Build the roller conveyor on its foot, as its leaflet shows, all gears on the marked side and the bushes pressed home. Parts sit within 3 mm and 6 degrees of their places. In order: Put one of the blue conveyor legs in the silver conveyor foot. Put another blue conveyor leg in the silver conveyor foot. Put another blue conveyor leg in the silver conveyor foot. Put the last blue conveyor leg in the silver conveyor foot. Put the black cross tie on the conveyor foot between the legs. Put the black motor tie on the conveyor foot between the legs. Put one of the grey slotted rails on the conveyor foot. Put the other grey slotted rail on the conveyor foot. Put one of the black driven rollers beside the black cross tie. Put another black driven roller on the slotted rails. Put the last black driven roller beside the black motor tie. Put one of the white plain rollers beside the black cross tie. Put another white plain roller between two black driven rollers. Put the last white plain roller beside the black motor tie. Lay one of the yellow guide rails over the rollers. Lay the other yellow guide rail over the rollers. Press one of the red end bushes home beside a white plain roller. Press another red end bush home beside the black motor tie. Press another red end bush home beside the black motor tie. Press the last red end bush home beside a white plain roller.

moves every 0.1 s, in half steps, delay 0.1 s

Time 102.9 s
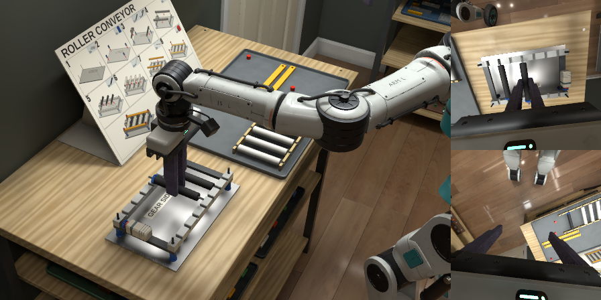C540 R608660598500600500414500449128e681604609 L480711468500600500454500411017e550642441

L500518500
L500518500
L500518500
L500510500
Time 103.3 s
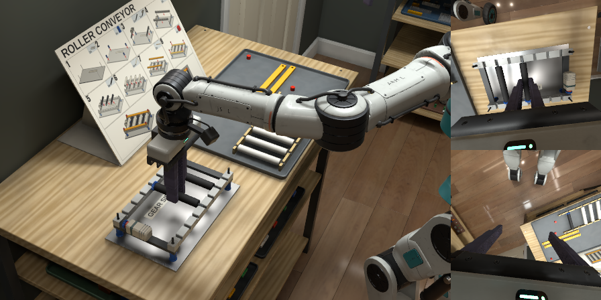C540 R608660598500600500414500449128e681604609 L480716468500600500454500411017e550642441

hold
hold
L500500500500500500513
hold
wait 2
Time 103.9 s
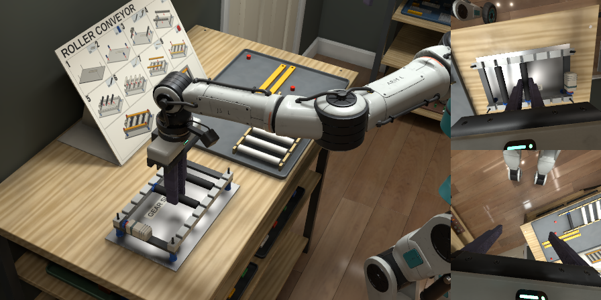C540 R608660598500600500414500449128e681604609 L480717468500600500454500411022e550642442

hold
hold
L500492500
L500478500
L511462513
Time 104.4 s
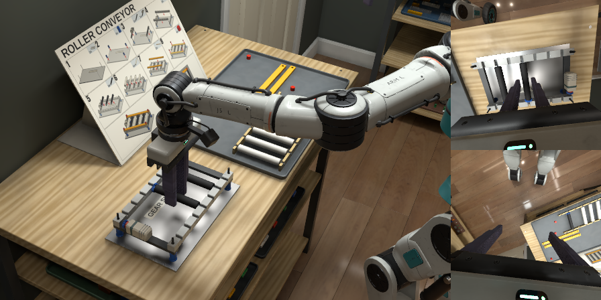C540 R608660598500600500414500449128e681604609 L480716468500600500454500411030e550642442

L531450536
L554458560e512510485
L569478580e511512488
L577496592
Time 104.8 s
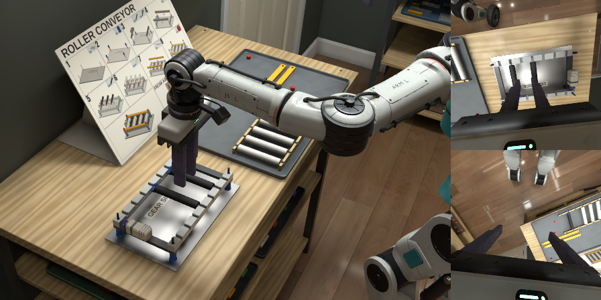C540 R608660598500600500414500449128e681604609 L486707476499600500454500411030e552643439

L583502595
L583504595
L583504595
L583506595
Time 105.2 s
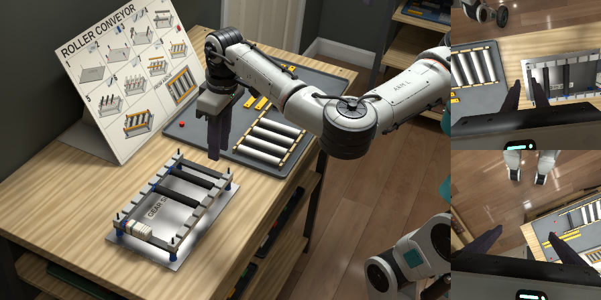C540 R608660598500600500414500449128e681604609 L503706496499600499454499411030e552643439

L583508595
L583508595
L583508595
L583508595
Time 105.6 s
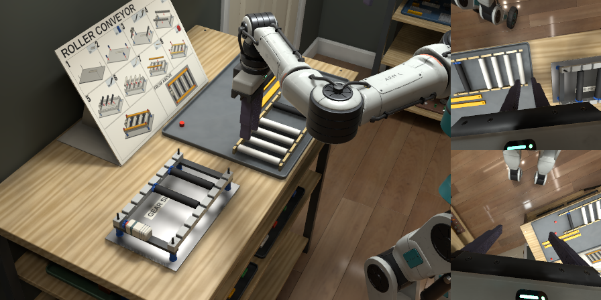C540 R608660598500600500414500449128e681604609 L521708517499600499454499411030e547640446

L583508595
L581510595e468480587
Re499506503 L580514593e471476596
L576518588e478478596
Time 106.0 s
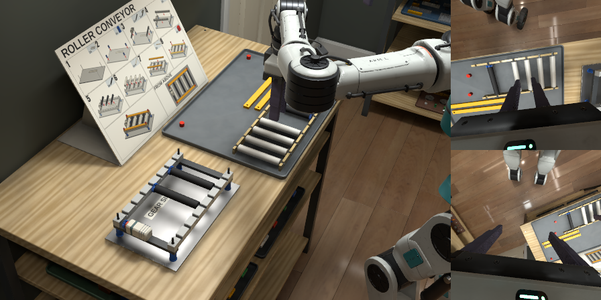C540 R608660598500600500414500449128e681604609 L539710538499600499454499411030e539636463

L569524580
L555524564
L535522541
L518516521
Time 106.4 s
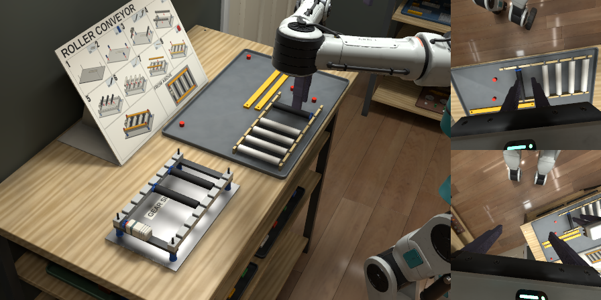C540 R608660598500600500414500449128e681605609 L554714555499600499454499411030e535633484

hold
hold
hold
hold
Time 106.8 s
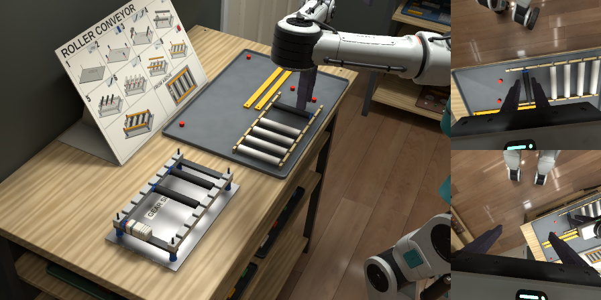C540 R608660598500600500414500449128e681605609 L556716558500600500454500411030e535633487

hold
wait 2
L498516501
L498534501
L497540499
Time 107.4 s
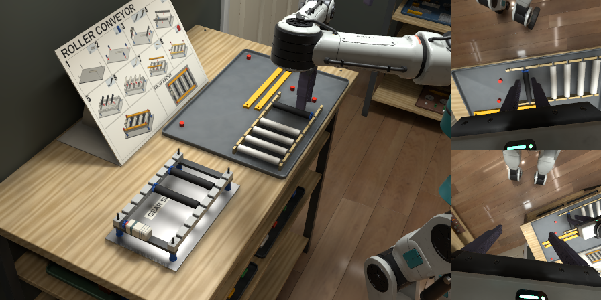C540 R608660598500600500414500449128e681605609 L556718558500600500454500411030e535634487

L497536499
L500522500
hold
hold
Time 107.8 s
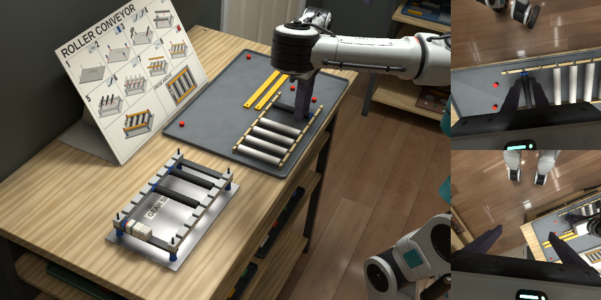C540 R608660598500600500414500449128e681605609 L556725558500600500454500411030e535636489

hold
L498500501500500500470
hold
L500500500
hold
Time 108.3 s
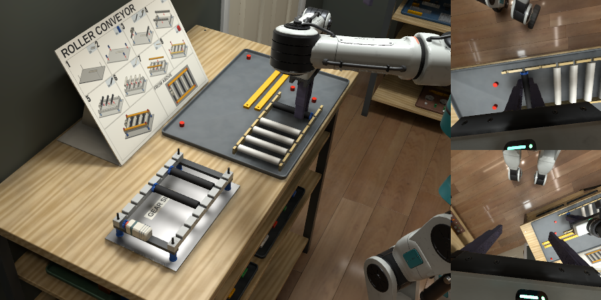C540 R608660598500600500414500449128e681605609 L556725558500600500454500411017e535636489

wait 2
L500494500
L500484500
L499466498
L497444497
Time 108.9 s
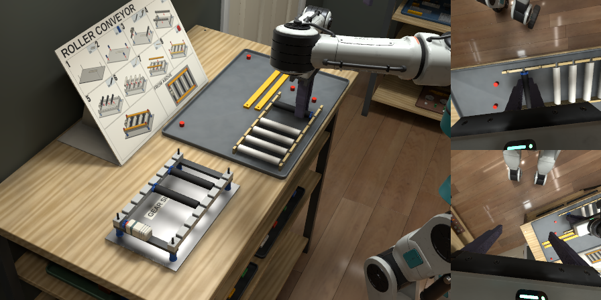C540 R608660598500600500414500449128e681605609 L556723558500600500454500411017e535636488

L472434486
L433440465e504484444
L404456448499488498500e507496428
L391476440500470500500e511506431
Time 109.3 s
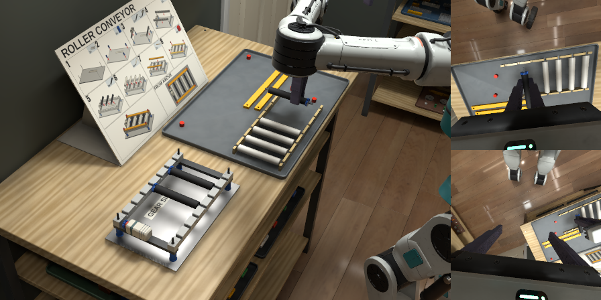C540 R608660598500600500414500449128e681605609 L548711554500600500454500411017e535633480

L390492438498448501500
L397494444498426501500
L402494448499412503500
L404494448499408503500
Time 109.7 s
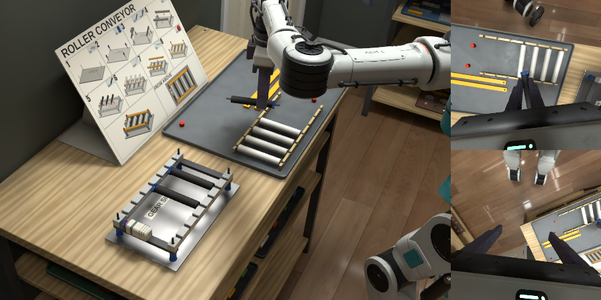C540 R608660598500600500414500449128e681605609 L525707541501600500490501400017e538635466

L407496449499410503500
L407496449498410501500
L408496451500410500500
L408498451501410502500
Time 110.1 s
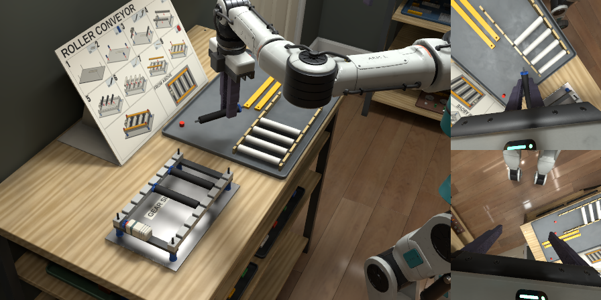C540 R608660598500600500414500449128e681605609 L504706529501600500557499418017e539636463

L405498450499410503500e497494516
L405498450499412503500e492490526
L405498450499412503500e489490537
L407500449499410503500
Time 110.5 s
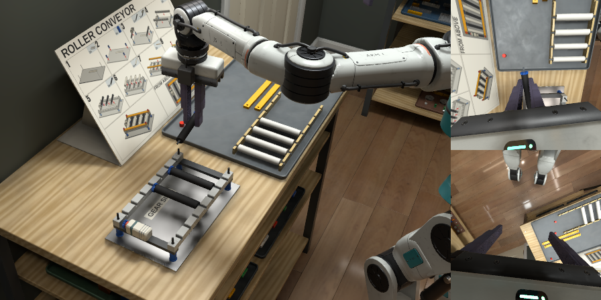C540 R608660598500600500414500449128e681604609 L484705518501600500596499473017e538635466

L415500442499410503500
L428500431497414503500
L445500417497414503500
L462502405499412503500
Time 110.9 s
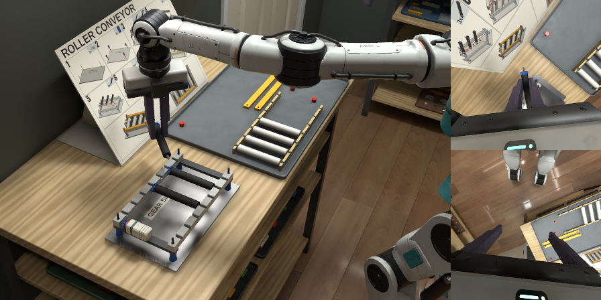C540 R608660598500600500414500449128e681605609 L464705502501600500588499548017e535635478

L480502391499420503500
L499502378498438501500
L513500375500460500500
L524500382500482500500
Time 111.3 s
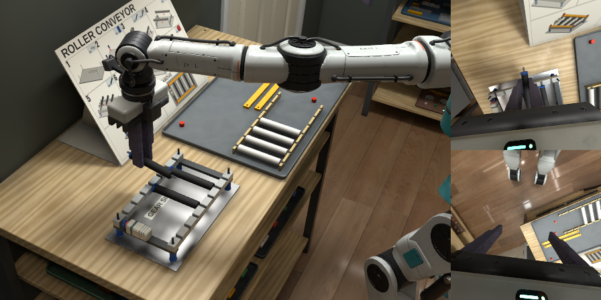C540 R608660598500600500414500449128e681605609 L462706477500600500550500586017e537637467

L526502403
L519502432
L513500462
L506500485
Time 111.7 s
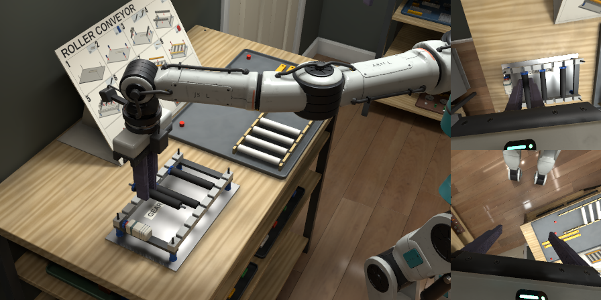C540 R608660598500600500414500449128e681605609 L466706459500600500546500589017e541638456

hold
hold
hold
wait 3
L500514500
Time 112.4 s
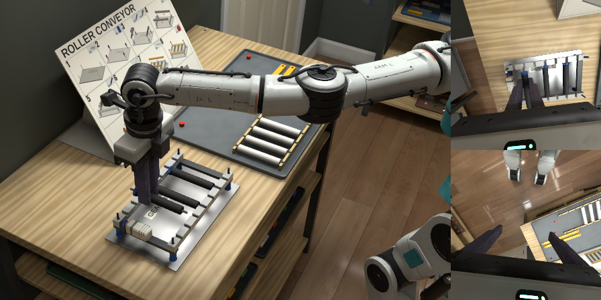C540 R608660598500600500414500449128e681605609 L467706457500600500547500588017e542638454

L502528499
L502532499
L500530500
L501524502
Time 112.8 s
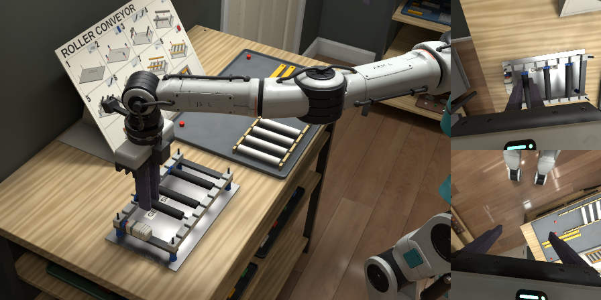C540 R608660598500600500414500449128e681605609 L467711456500600500547500588017e542639454

L500518500
L500516500
L500516500
L500510500
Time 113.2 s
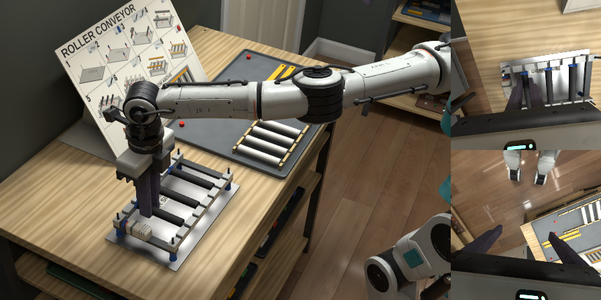C540 R608660598500600500414500449128e681605609 L467715457500600500547500588017e542639455

L499504498500498500500
hold
hold
L500500500500500500513
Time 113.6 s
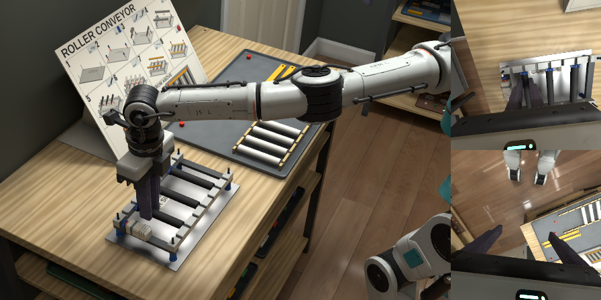C540 R608660598500600500414500449128e681605609 L467717457500600500546500589017e541639456

hold
hold
hold
hold
hold
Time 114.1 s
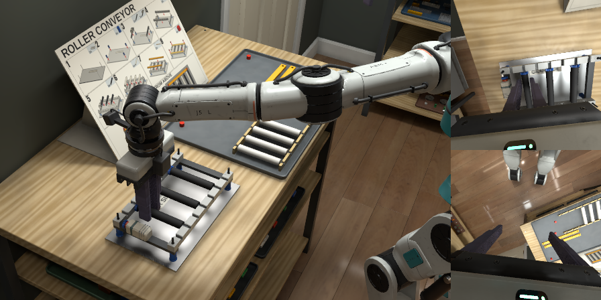C540 R608660598500600500414500449128e681605609 L467717457500600500546500589030e541639456

L500498500
L500484500
L500468506500502500500
L496456537500510500500
